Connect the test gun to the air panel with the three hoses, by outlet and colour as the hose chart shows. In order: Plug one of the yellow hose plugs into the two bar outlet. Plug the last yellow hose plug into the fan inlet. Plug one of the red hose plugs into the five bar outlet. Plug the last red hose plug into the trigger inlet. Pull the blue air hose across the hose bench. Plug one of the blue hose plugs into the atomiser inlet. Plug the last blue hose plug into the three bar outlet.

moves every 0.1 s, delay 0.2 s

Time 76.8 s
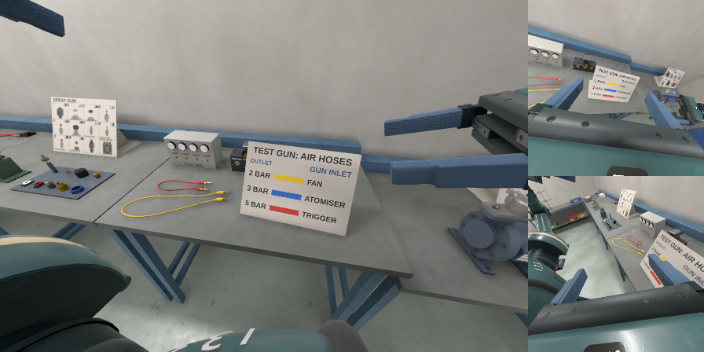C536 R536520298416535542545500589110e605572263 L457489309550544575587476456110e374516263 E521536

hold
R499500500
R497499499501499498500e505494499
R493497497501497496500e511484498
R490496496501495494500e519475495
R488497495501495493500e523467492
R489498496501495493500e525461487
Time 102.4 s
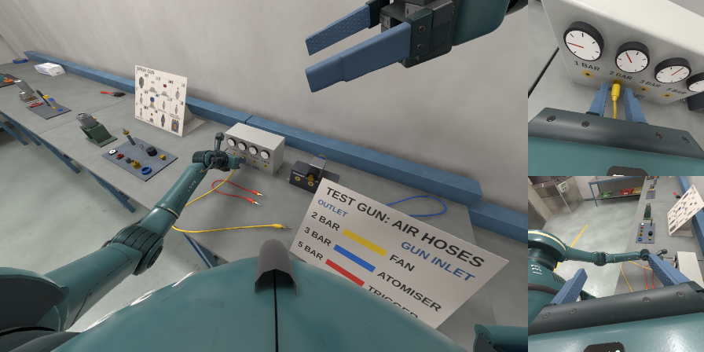C547 R513511311412544517517498598110e619530280 L474626399544558568587491451029e430595289 E503547

hold
hold
hold
hold
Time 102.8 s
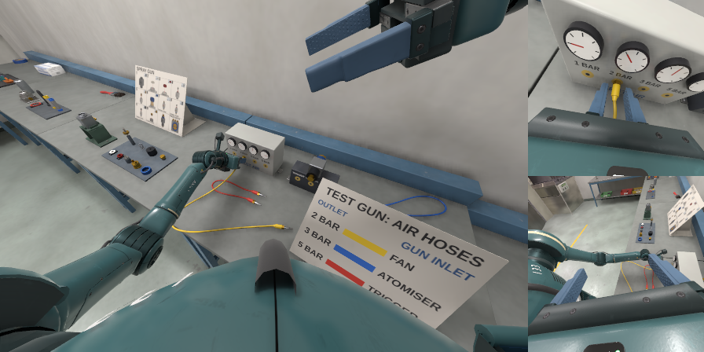C547 R513511311412544517517498598110e619530280 L474626399544558568587491451029e430595289 E503547

hold
L496491494
L493482487501501501500
L497480481501506502500
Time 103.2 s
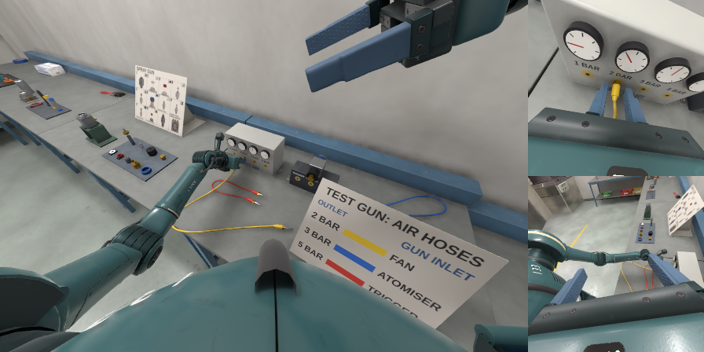C547 R513511311412544517517498598110e619530280 L474626399544558568587491451029e430595289 E503547

L505483477502512504500e486503491
L513487473502516504500
L518491470502518504503
L520494468502519504500
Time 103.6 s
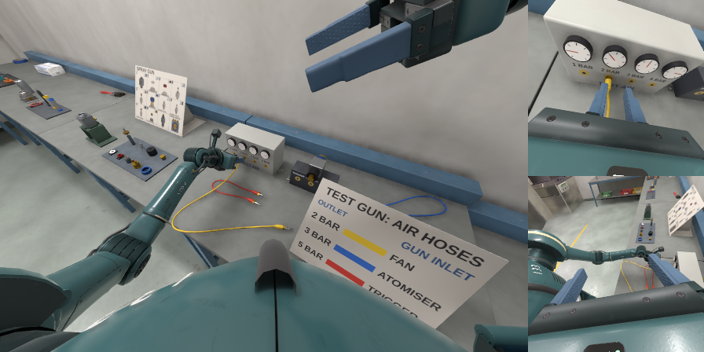C547 R513511311412544516517498598110e619530280 L474618390549559564581496441029e424597285 E503547

L521495466502519504500
L521496465502519503500
L521498464502519503500
L521500462501519502500
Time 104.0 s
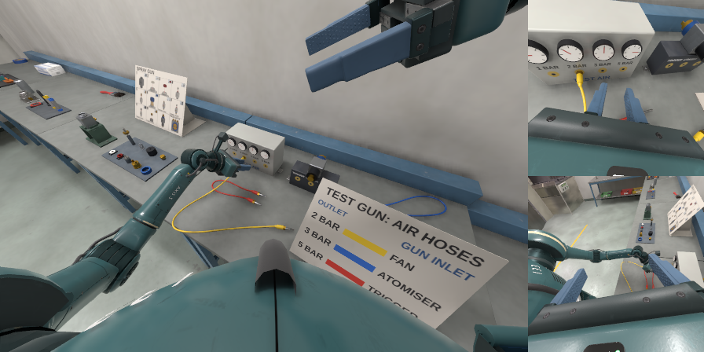C547 R513511311412544516517498598110e619530280 L483615376561560551562503422032e419597282 E503547

L520500462501519502503
L519501461500519502500e497502495
L519503459499520502500
L518505458499520502500
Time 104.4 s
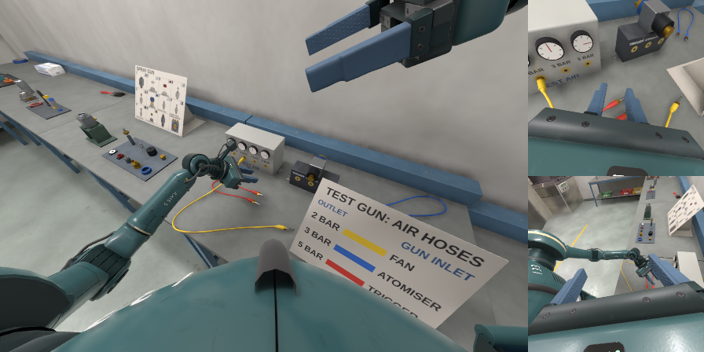C547 R513510311412544516517498598110e619530280 L491615360571562534538507408035e415597279 E503547

L517506459499519502500
L516507458497519502500
L516509459497519503500
L514512463497517503500
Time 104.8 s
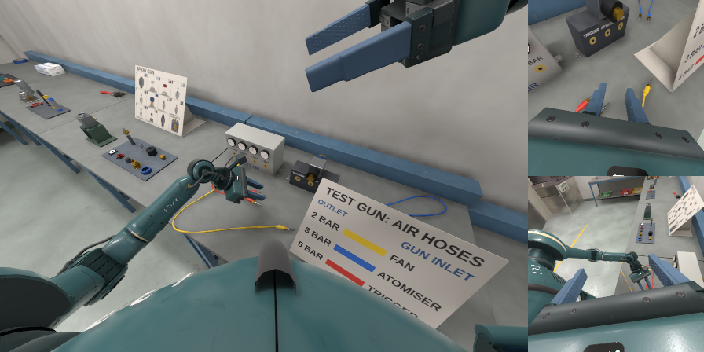C547 R513510311412544517517498598110e619529280 L499617342576564513511506401035e413598277 E503547

L513514467497516502500
L510514476497512502500
L508513486498507502500e509504500
L505508494499503501500
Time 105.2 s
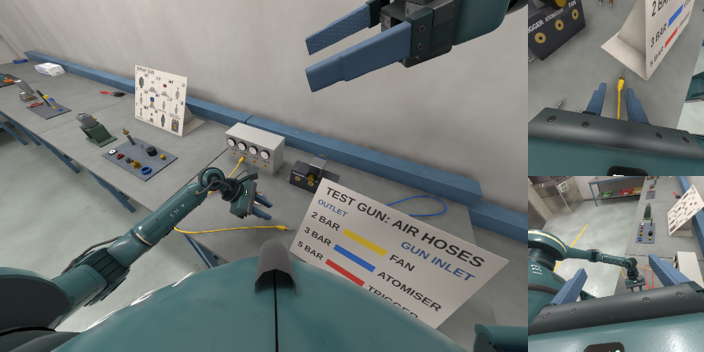C547 R513510311412544517517498598110e619529280 L505623326573568490485502401035e415598277 E503547

L503504497
L501502499500501500500
L500501500
hold
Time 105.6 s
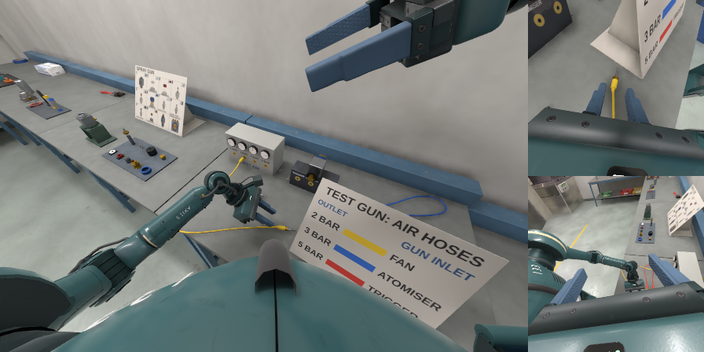C547 R513510311412544517517498598110e619529280 L506625325572568487482501402035e417599277 E503547

hold
hold
hold
L508505499500501500500
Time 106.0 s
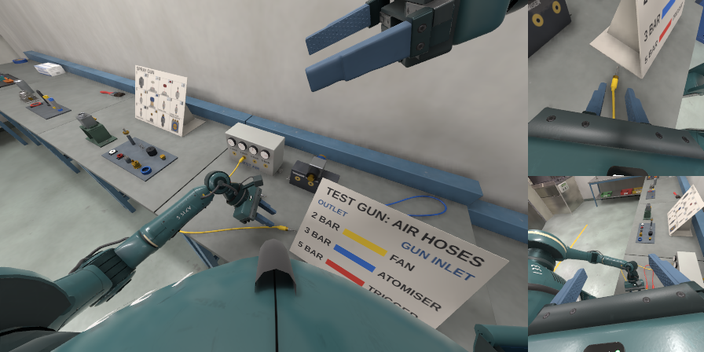C547 R513510311412544517517498598110e619529280 L506625325572568487481501402035e417599277 E503547

L516510497500503499500
L518516497
L513519498500502499500
L508518499
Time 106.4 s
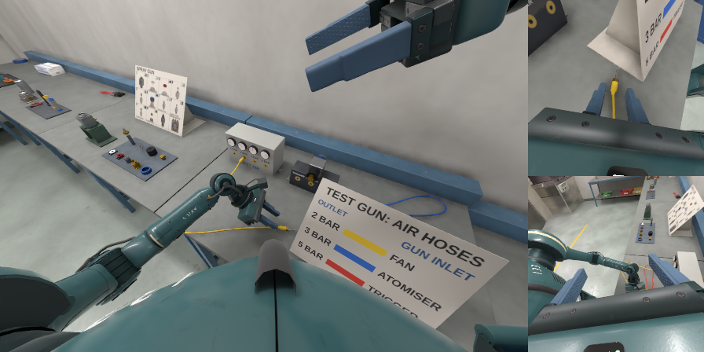C547 R513510311412544517517498598110e619529280 L511628324572567485479501402035e419600278 E503547

L504514499
L501512500
L500510500
hold
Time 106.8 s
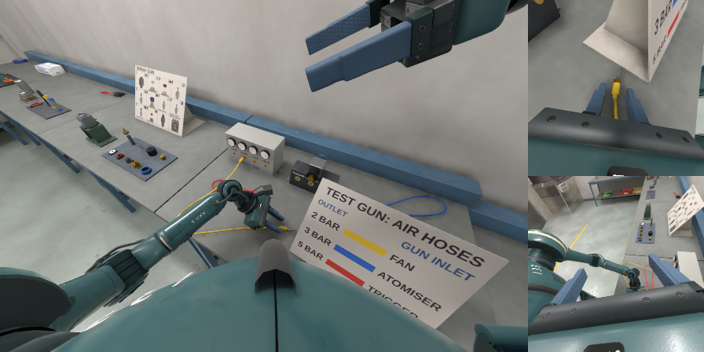C547 R513510311412544517517498598110e619529280 L514635324573567484478501403035e423601277 E503547

L500502499
hold
L500500500500500500465
hold
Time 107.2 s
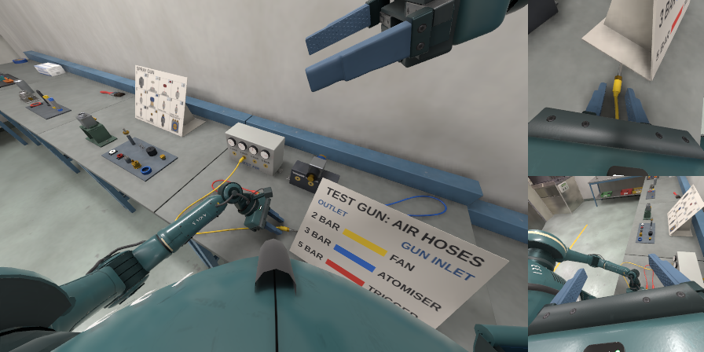C547 R513510311412544517517498598110e619529280 L514637323573567484478501403035e424602277 E503547

hold
hold
hold
hold
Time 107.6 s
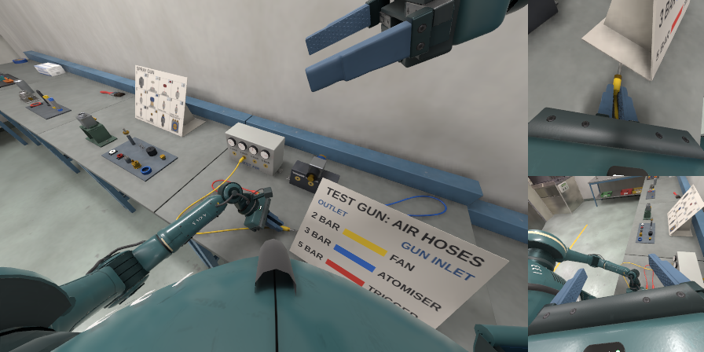C547 R513510311412544517517498598110e619529280 L514637324573567484478501403008e424602277 E503547

hold
hold
L500501500500500500519
hold
hold
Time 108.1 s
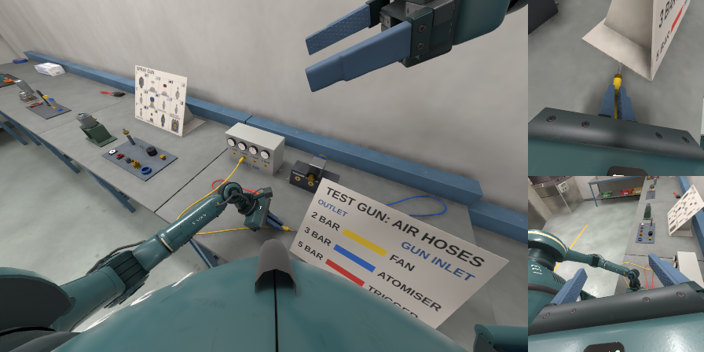C547 R513510311412544517517498598110e619529280 L514637324573567484478501403008e424602277 E503547

hold
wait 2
L505500499
L509500498500500500474
L507500499
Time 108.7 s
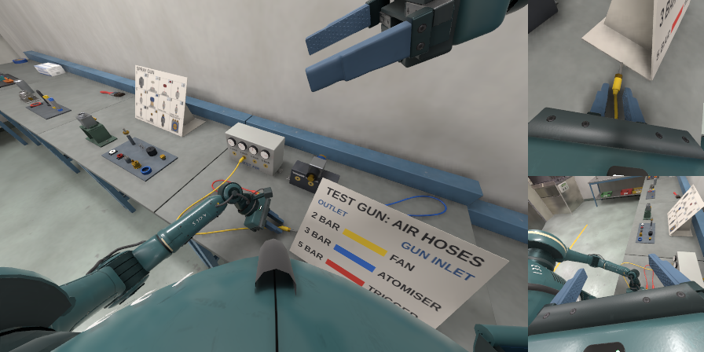C547 R513510311412544517517498598110e619529280 L514638324573567484478501403026e424602277 E503547

hold
hold
hold
hold
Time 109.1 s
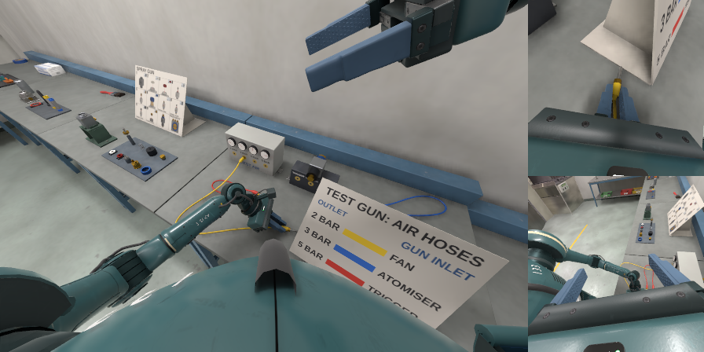C547 R513510311412544517517498598110e618529280 L516638323573567484478501403013e425602277 E503547

L500488500499499500500
L499477501496497500500
L496476505492494500500
L494483508488491500500e501498503
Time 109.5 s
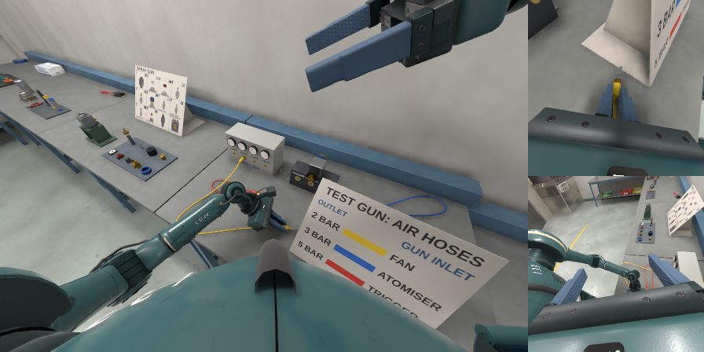C547 R513510311412544517517498598110e619529280 L516634323573567484479500402013e425602277 E503547

L494488510485488500500
L495491510485487499500
L495493511486487499500
L497494511487487499500
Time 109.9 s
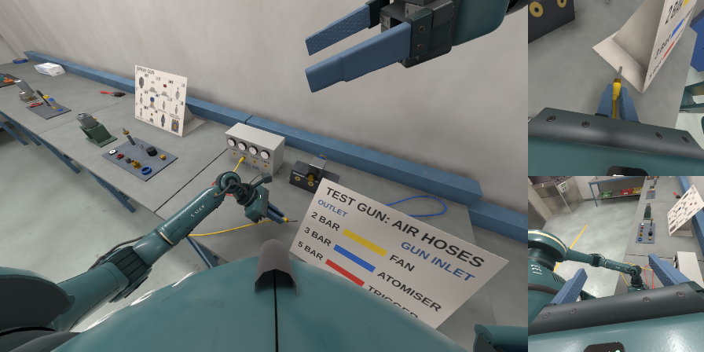C547 R513511311412544517517498598110e619530280 L514627326575564483493482402013e424601279 E503547

L500494511487487498500
L501495510487486498500
L502496509487486498500
L505495509488486497500
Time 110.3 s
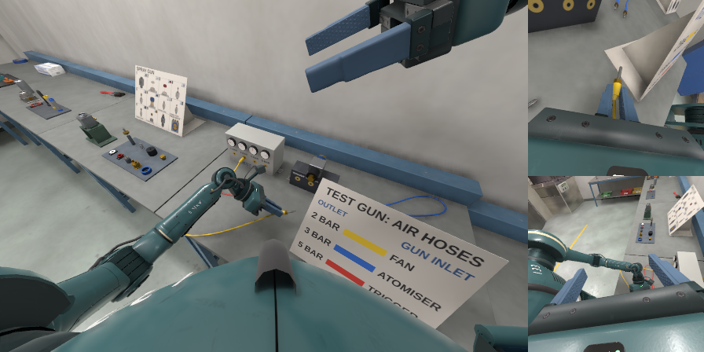C547 R513511311412544517517498598110e619530280 L513625331580559486511463408013e425601279 E503547

L507495509488486496500
L508496509488486496500
L509497508489485496500
L511497508489485496500
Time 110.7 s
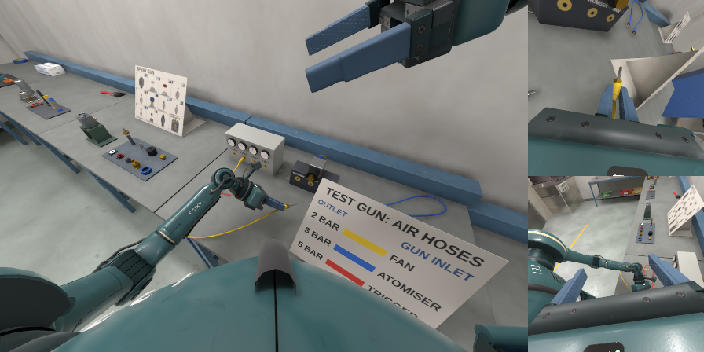C547 R513511311412544517517498598110e619530280 L515623335585553492527446420013e427602278 E503547

L513497507489485495500e512508490
L515497507490485494500e514508489
L517498506490485494500e515508488
L519498506490485494500
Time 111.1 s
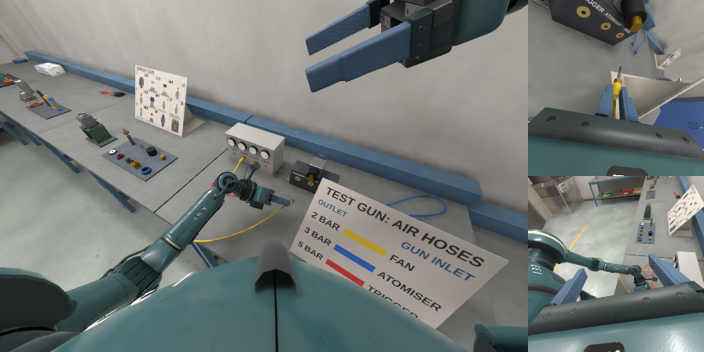C547 R513510311412544517517498598110e619529280 L520622338588546503538431438013e430604275 E503547

L522500506491485493500
L524501505492485493500
L528503505492485492500
L531505504493485492500
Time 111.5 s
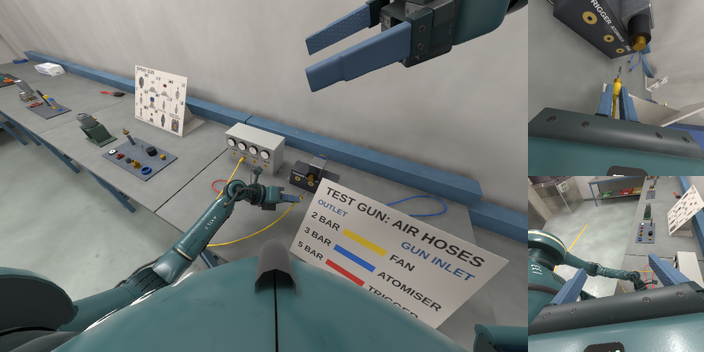C547 R513510311412544517517498598110e619529280 L529621341591539516542420457013e437607270 E503547

L531507503494487493500
L528508502495490495500e522500493
L523509501497494497500e512498501
L517508500e507498504
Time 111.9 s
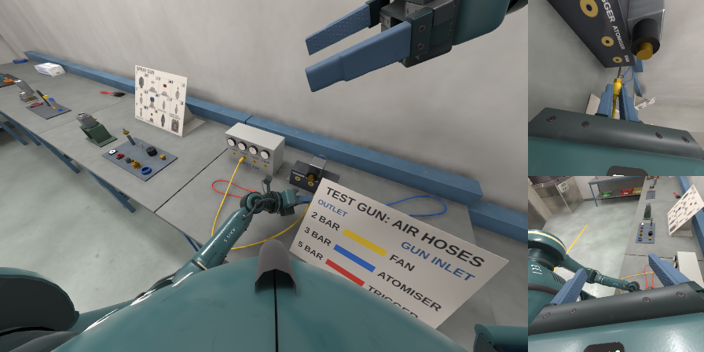C547 R513510311412544517517498598110e618529280 L541624342590532531540412474013e448609264 E503547

L510505500500499500500e503498505
L505502500e499499505
hold
L500501500
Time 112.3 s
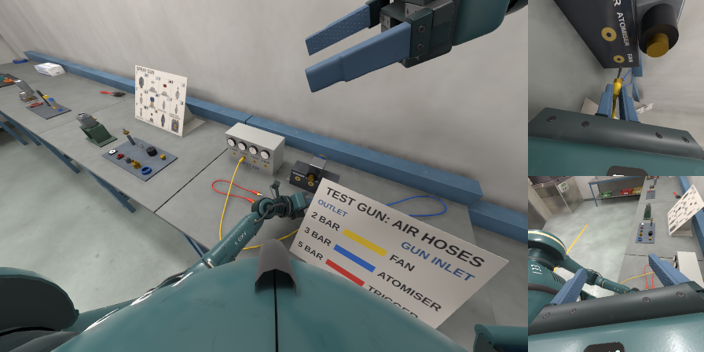C547 R513511311412544517517498598110e619530280 L548627343589531534540411477013e452609265 E503547

hold
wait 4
L501501503498499501500
L502503507496498502500
L502502507
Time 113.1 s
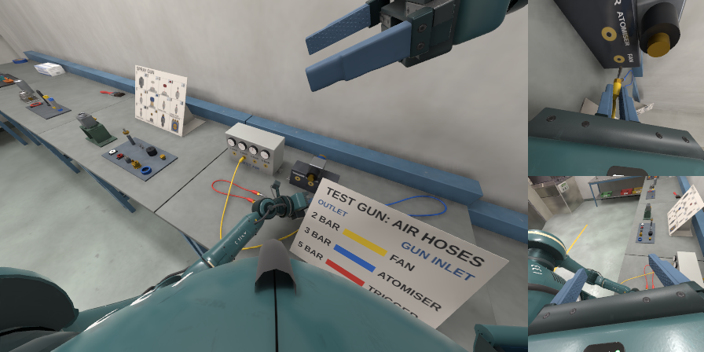C547 R513510311412544517517498598110e619529280 L548627343589531534540411477013e452608266 E503547

L502501504498499501500
L502500503
L502500504
L502500505
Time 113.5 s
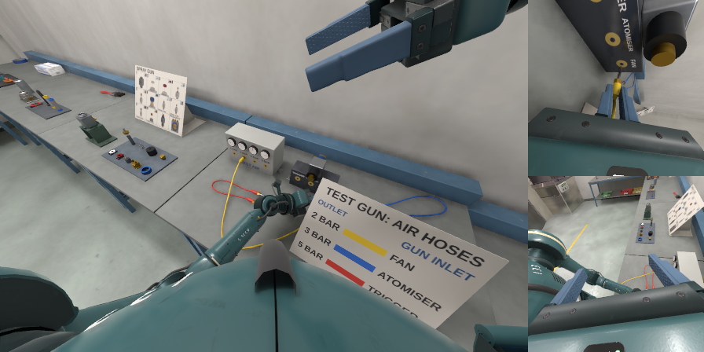C547 R513510311412544517517498598110e619529280 L549628345587534534542411482013e454607267 E503547

L503500505
L503500505
L503500504e498497508
hold
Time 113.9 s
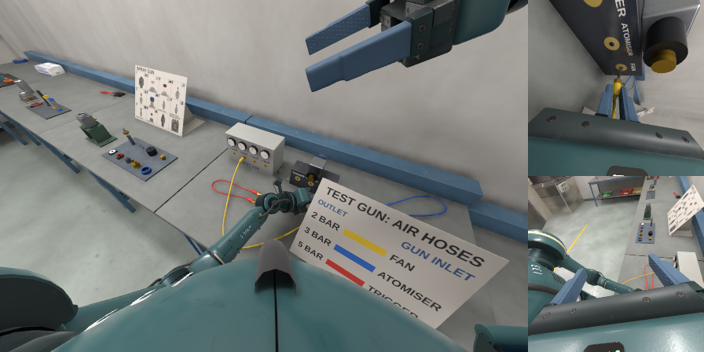C547 R513510311412544517517498598110e619529280 L550628347587534534542411482013e455607269 E503547

L500500501
hold
hold
L503500505
L505500509
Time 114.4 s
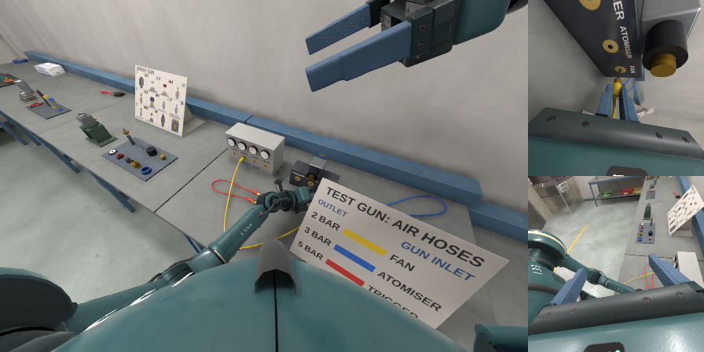C547 R513510311412544517517498598110e619529280 L550628348587534534542411482013e455606271 E503547

L506500512
L507500514501499500500
L506501512
L507501512
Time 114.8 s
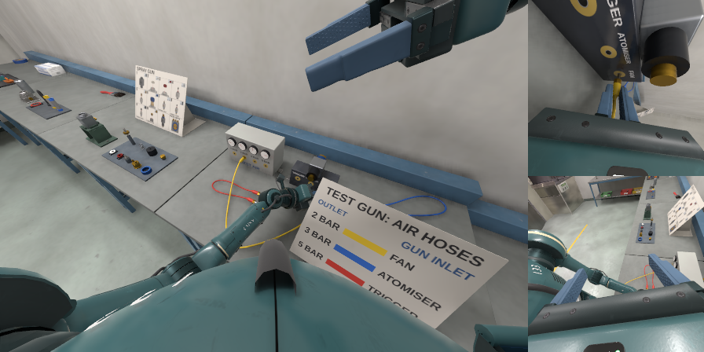C547 R513510311412544517517498598110e619529281 L552628351588535533542411482013e457604274 E503547

L507500511
L506498511
L505497511
L503497512
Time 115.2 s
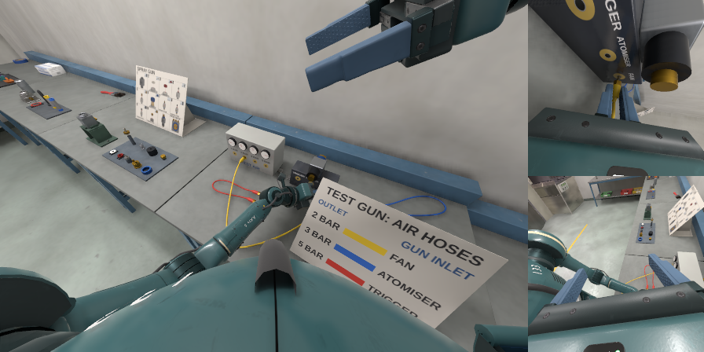C547 R513510311412544517517498598110e619530281 L553628352588535533542411481013e458603276 E503547

L502499511
L502500510
L504500510
L505500510
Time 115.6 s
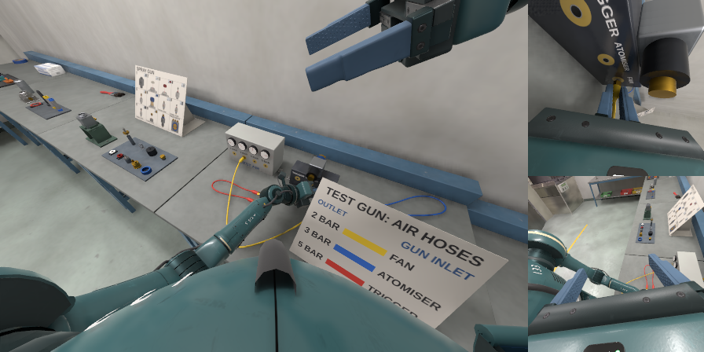C547 R513510311412544517517498598110e619530281 L553628353588535533542411481013e458602277 E503547

L504500509
L503500508
L502500505
L500500501
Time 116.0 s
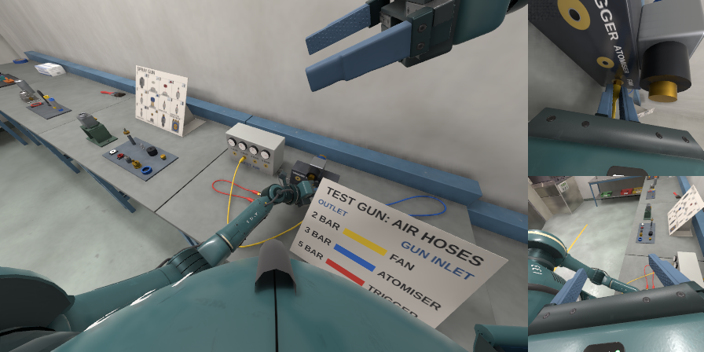C547 R513510311412544517517498598110e619530281 L554628354588534533542411481013e460602278 E503547

hold
L500500501
hold
hold
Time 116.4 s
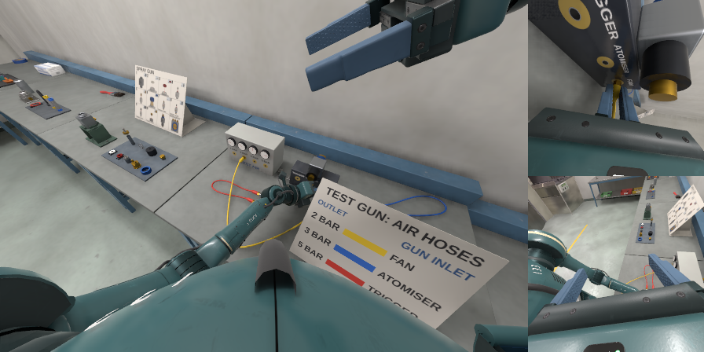C547 R513510311412544517517498598110e619529280 L554628354588534534542411481013e459602277 E503547

L499500500
L499500499
hold
L499500499500500500516
hold
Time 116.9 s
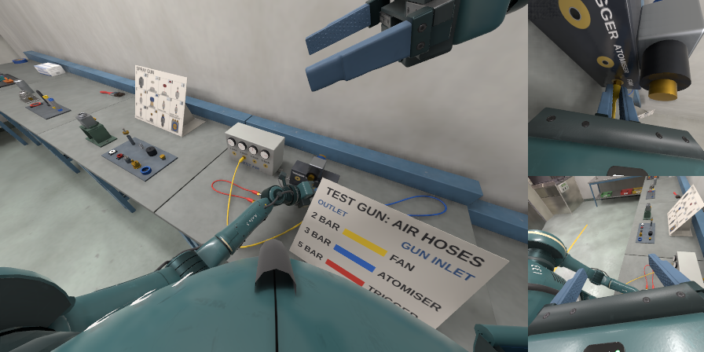C547 R513510311412544516517498598110e618529280 L554628354587534535542411481013e458602276 E503547

hold
hold
hold
hold
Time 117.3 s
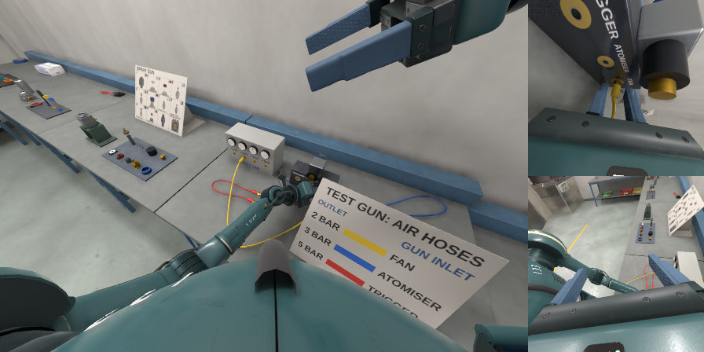C547 R513510311412544517517498598110e619529280 L554628353587534535542411481029e458602276 E503547

L490496497
L479492495
L472491494502505503500
L470492494504510506500
L469495495506513507500
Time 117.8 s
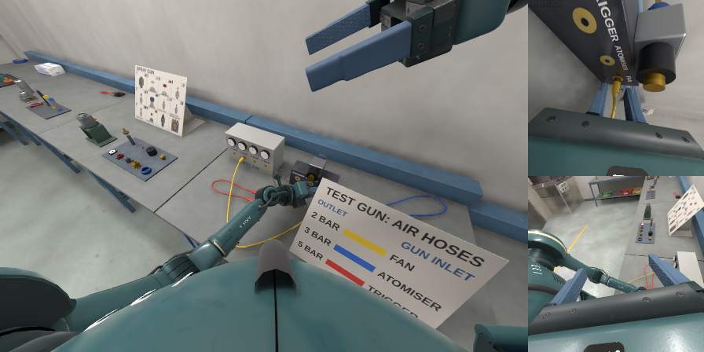C547 R513510311412544516517498598110e619529280 L548625352587534534542412481029e454604275 E503547

L469497496507515508500
L470497497508515508500
L471497498508515507503
L472498499508515506500
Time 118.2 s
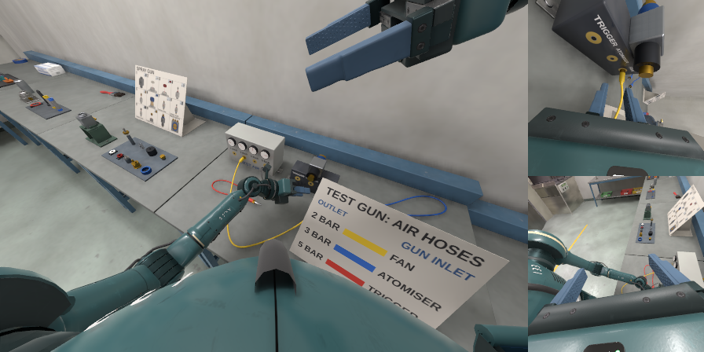C547 R513510311412544517517498598110e619529280 L535623350588542521547419464029e442603278 E503547

L473498501508515506500
L474500501509515506500
L475500502509515506500
L476499502509515505500
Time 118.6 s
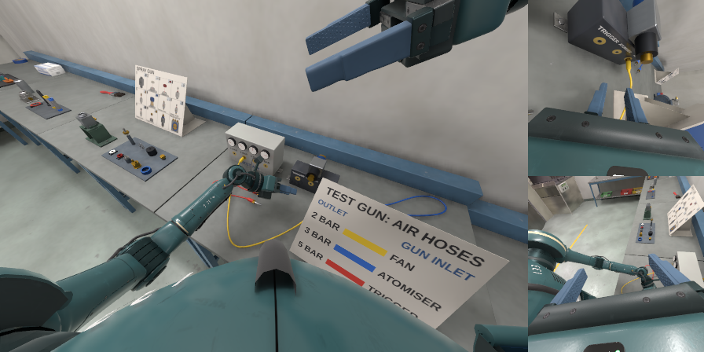C547 R513510311412544517517498598110e619529280 L523622350587548507544429445032e433600283 E503547

L476499503509516504500
L476500504510516504500
L478499504510515504500
L479499504510515504500
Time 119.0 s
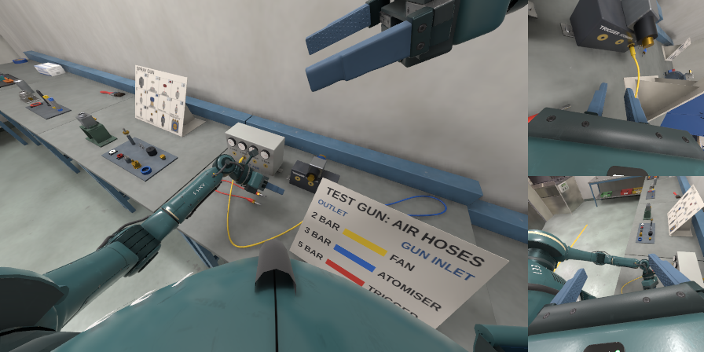C547 R513510311412544517517498598110e619529280 L513622351584554495533441427032e428595289 E503547

L479499505510515503503
L479499506510515502500
L480499507510515502500
L481499507510515502500
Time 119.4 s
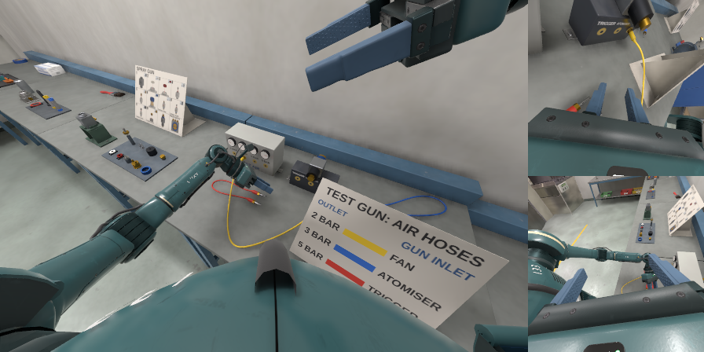C547 R513510311412544517517498598110e619529280 L504621353579559485518454413035e426590294 E503547

L481499507510515502500
L482500507511515502500
L483500508511514501500
L484501509511514501500
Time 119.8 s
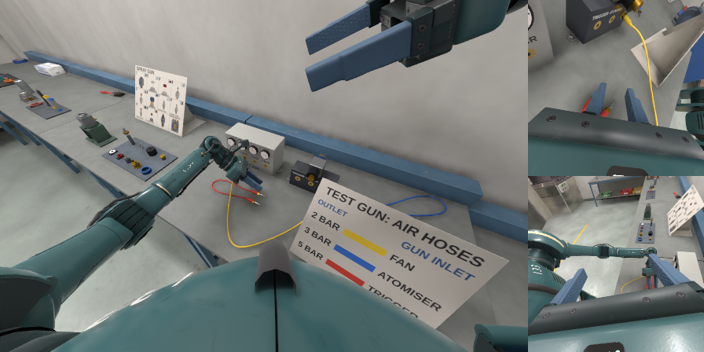C547 R513510311412544517517498598110e619529280 L495621356574564478499469405035e425584298 E503547

L485501509511515501500
L486502509511515500500
L488503509511514499500
L491504508511513499500
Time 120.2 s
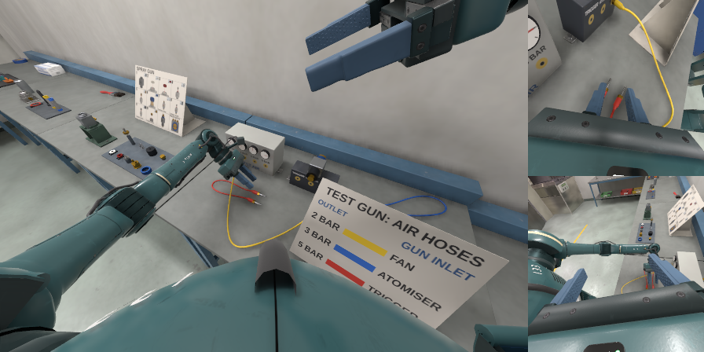C547 R513510311412544517517498598110e619529280 L489621359568569474478485404035e427579303 E503547

L493505506510512500500
L497508503507509500500
L500508502504506500500
L501506501502503500500
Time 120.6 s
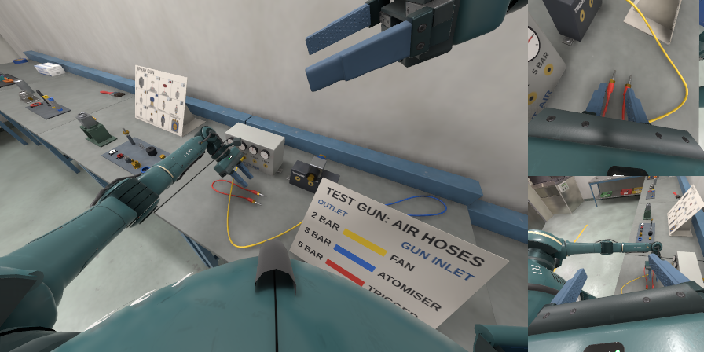C547 R513510311412544517517498598110e619529280 L485623362564572472461499408035e429575306 E503547

L500503501
L500502500501500500500
hold
hold
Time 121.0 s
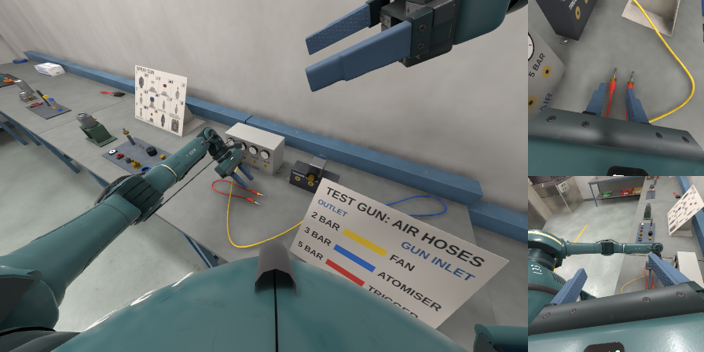C547 R513510311412544517517498598110e619529280 L485625363563572472457502410035e432574307 E503547

hold
hold
L506506499499500499500
L512513498
L513518498
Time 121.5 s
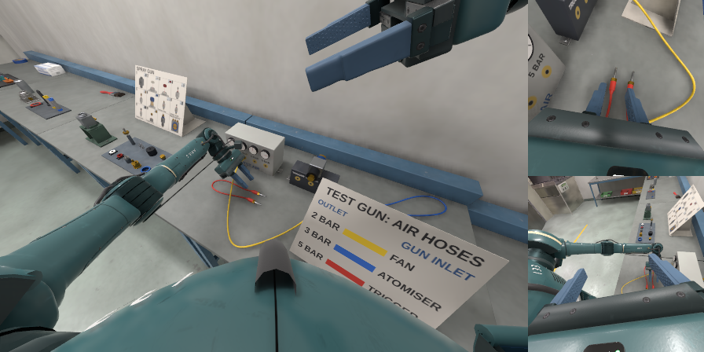C547 R513510311412544517517498598110e619529280 L486625363563572472457502410035e431575307 E503547

L507519499
L503516499
L502512500
L501510500
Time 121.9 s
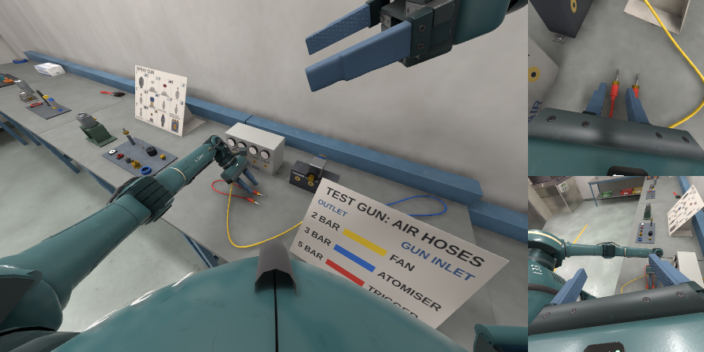C547 R513510311412544517517498598110e618529280 L490633362563572471457502410035e437575307 E503547

L500508501
L500505501
hold
hold
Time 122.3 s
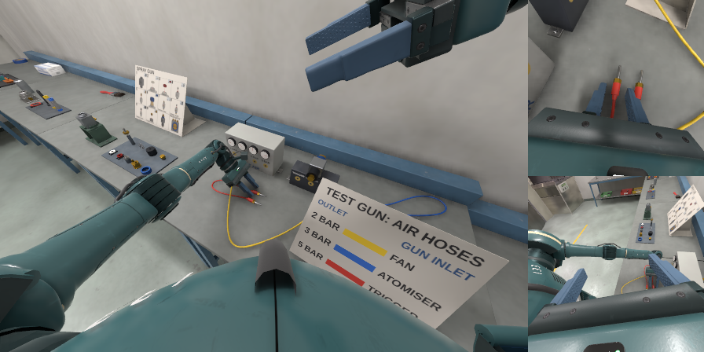C547 R513510311412544517517498598110e619529280 L490637362564572471457502410035e441574308 E503547

L500500500500500499465
hold
hold
hold
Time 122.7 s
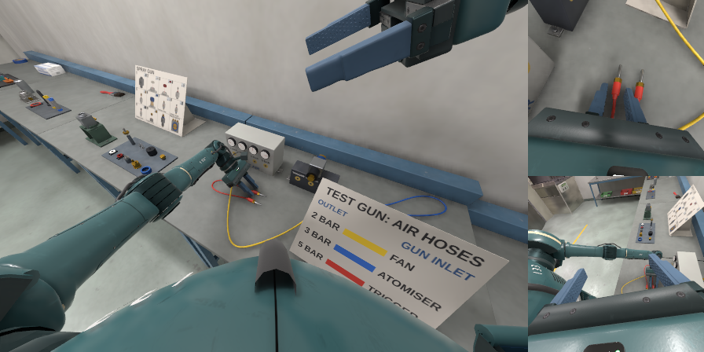C547 R513510311412544517517498598110e619529280 L490637362564571471457502410025e442574308 E503547

hold
hold
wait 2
L500489500500499500500
L501478500499497501500
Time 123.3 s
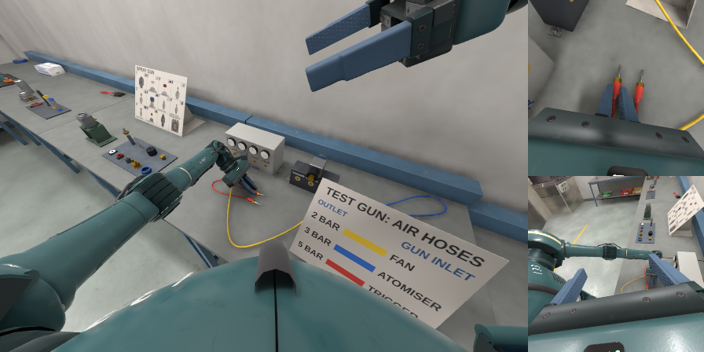C547 R513510311412544517517498598110e619529280 L490637362564571471457502410013e442573308 E503547

L500478501497491501500
L500483502495485500500e479514488
L500488502495483500500
L500490503495483500500
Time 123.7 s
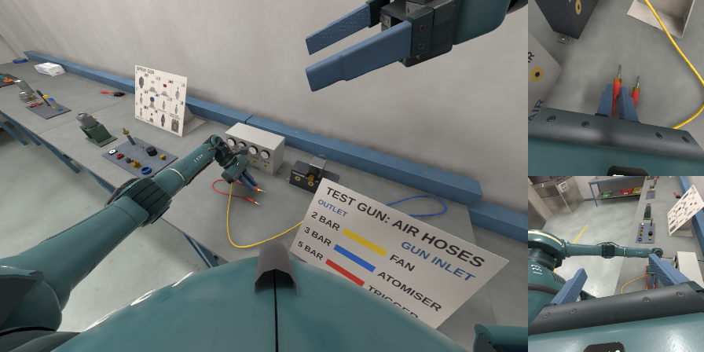C547 R513510311412544516517498598110e619529280 L491630362565572474463500407013e435576306 E503547

L500493503495482500500
L500494503495482499500
L500495503495482499500
L500496504495483499500
